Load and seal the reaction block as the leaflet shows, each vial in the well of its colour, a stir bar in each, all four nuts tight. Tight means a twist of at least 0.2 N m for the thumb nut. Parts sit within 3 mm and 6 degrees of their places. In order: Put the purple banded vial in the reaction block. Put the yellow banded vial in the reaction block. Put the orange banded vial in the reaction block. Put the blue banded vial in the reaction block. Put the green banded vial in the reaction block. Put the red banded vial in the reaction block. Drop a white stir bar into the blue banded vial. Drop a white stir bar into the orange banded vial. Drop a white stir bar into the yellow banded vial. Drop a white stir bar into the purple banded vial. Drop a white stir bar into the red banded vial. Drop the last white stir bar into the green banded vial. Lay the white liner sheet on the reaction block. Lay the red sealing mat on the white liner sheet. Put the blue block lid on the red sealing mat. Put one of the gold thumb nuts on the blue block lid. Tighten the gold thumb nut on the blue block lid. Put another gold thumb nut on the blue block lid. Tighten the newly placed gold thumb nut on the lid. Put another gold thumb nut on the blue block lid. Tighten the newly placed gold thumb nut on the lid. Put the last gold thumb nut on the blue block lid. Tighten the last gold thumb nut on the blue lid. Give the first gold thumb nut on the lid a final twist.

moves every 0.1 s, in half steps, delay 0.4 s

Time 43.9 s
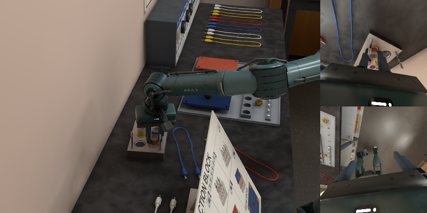C532 R695643661501600500594500535110e761621660 L498709543497598522401501484024e567636504

hold
L500490500
L500478500e506506492
L500464498e508504490
L502454502e506494492
L508456508500504500500
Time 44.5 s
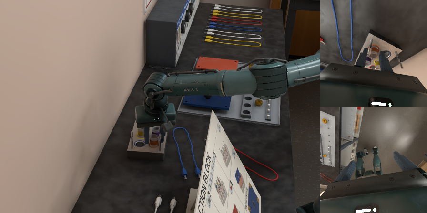C532 R695643661501600500594500535110e761621660 L498709543497598522401501484034e567636505

L521466515500508500503
L545486534500516500500
L568502553500524500500
L585512569500530500500
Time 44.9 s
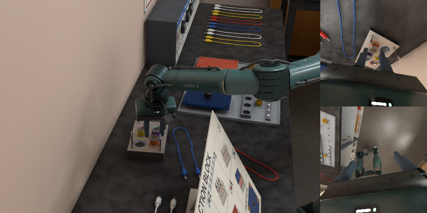C532 R695643661501600500594500535110e761621660 L498702543497598522401501484034e568636503

L595516578500532500500
L597516582500534500500
L595516584500534498500e494506506
L593514586500532498500e485512517
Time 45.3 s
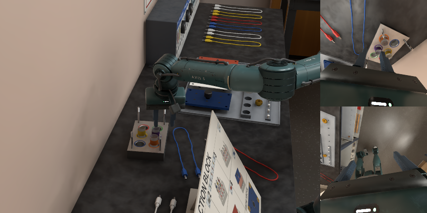C532 R695643661501600500594500535110e761621660 L507698550499598522400500496037e571633499

L592512589500530498500
L588510591502530498500
L586508593502528498500
L584502597500526500500
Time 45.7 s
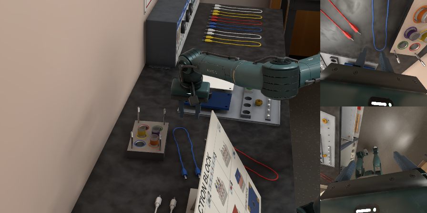C532 R695643661501600500594500535110e761621660 L528702567504598521402500520037e572632499

L580496599500526500500
L574492601500524500500
L570488605500522500500
L564482606502518498500
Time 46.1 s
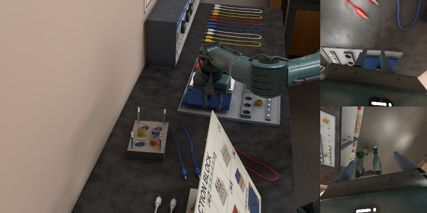C532 R695643661501600500594500535110e761621660 L547704587509598519409500541037e566635506

L562480606502516498500
L562480602500514500500e484520613
L562484596500510500500
L555488580502508500500
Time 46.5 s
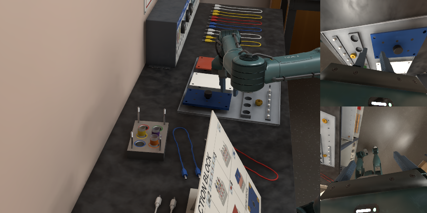C532 R695643661501600500594499535110e761621660 L563702609512598516418500557037e557641525

L548496560
L534498541500502500500
L521500523500502500500
L510500510
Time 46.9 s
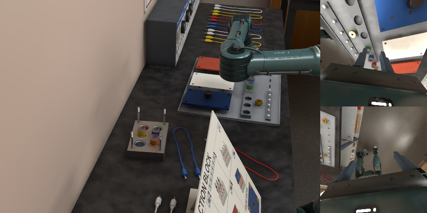C532 R695643661501600500594499535110e761621660 L577698631514598515424501566037e553646549

hold
L500500500
hold
hold
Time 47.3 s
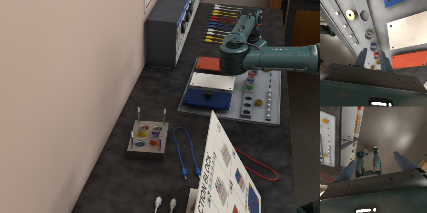C532 R695643661501600500594500535110e761621660 L585697641515598515426501568037e555648560

L502508504
L504516506
L506526508
L506534510
L504538508
L502538502
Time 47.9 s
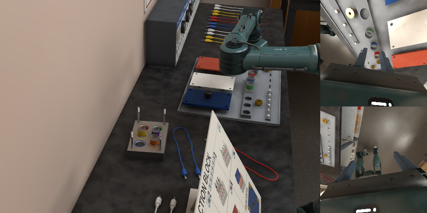C532 R695643661501600500594500535110e761621660 L585698641515598515426501568037e555648561

L502530500
L500522500
L500510500
hold
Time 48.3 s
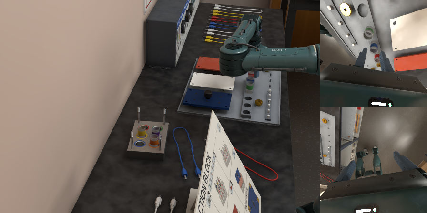C532 R695643661501600500594500535110e761621660 L587705643515598515426501568037e555651563

hold
L500500500500500500482
hold
hold
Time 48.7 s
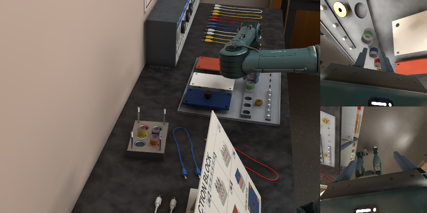C532 R695643661501600500594500535110e761621660 L587710643515598515426501568037e556653563

hold
hold
hold
L500490500
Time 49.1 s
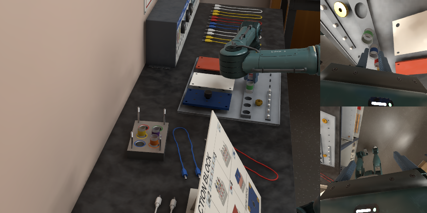C532 R695643661501600500594500535110e761621660 L587710643515598515426501568025e556653563

L500476500
L500456500
L496442498500498500500e496472496
L477436485500494500500e493472478
L453436468500488500500e492474460
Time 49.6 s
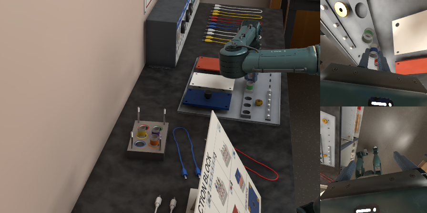C532 R695643661501600500594500535110e761621660 L587708643515598515426501568024e556652563

L430436451500480500500
L416436439500478500500
L409442429498478500500
L405448426498478500500
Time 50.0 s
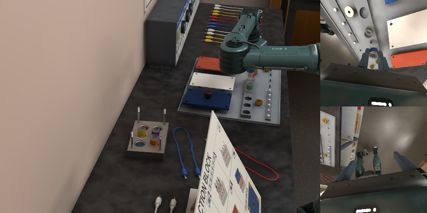C532 R695643661501600500594500535110e761621660 L584696641514598516424500565024e555648561

L407456420500478500500
L409464415500478500500
L406472412500478500500
L406480410498478502500
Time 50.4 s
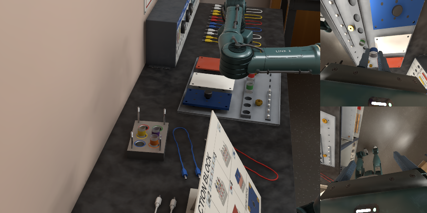C532 R695643661501600500594500535110e761621660 L565683627511598518415500552024e553643545

L408488405498480502500e520496437
L410496403498482500500e522498443
L412504401500482500500e520500447
L414512401500484500500
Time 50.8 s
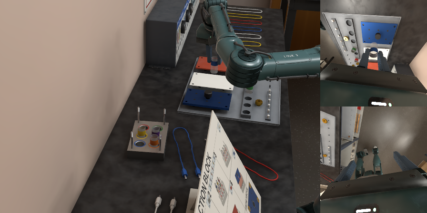C532 R695643661500600500594500535110e761621660 L545675608509598520407501537024e556640528

L416518401500486502500
L416522401498486502500
L416526403498488500500
L418528403500490500500
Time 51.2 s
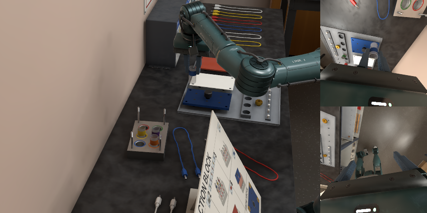C532 R695643661501600500594500535110e761621660 L526675587506598521403501524024e561639515

L418530405500492502500
L420526411500494502500
L429522425498496502500
L442518442
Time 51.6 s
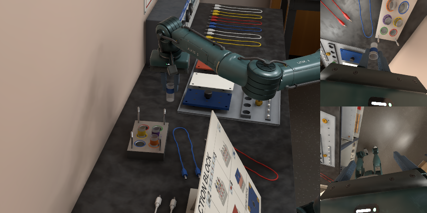C532 R695643661500600500594500535110e761621660 L508680566505598521401501515024e564638509

L459512464
L475506479
L490502492500500500500
hold
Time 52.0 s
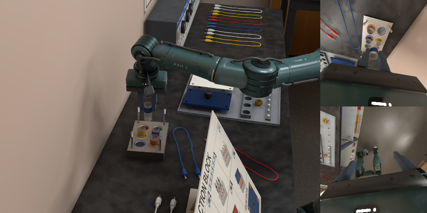C532 R695643661501600500594500535110e761621660 L492686548503597522401501511024e562638512

hold
hold
hold
L500510502
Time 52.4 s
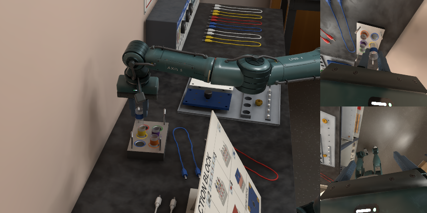C532 R695643661501600500594500535110e761621660 L487687543503597522401500511024e559639518

L500524502
L500544500
L500560500
L500560500
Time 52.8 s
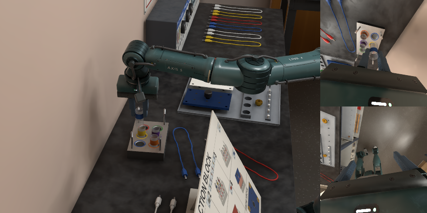C532 R695643661501600500594500535110e761621660 L487687544503597522401500511024e559639518

L500552500
L500546500
L500540500
L500532500
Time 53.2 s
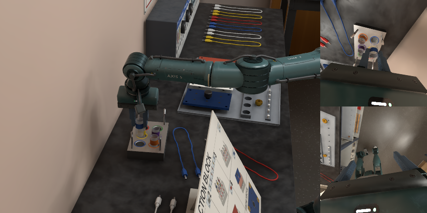C532 R695643661501600500594500535110e761621660 L487697544503598522401501511024e559640518

L500524500
L500514500
L500504500
hold
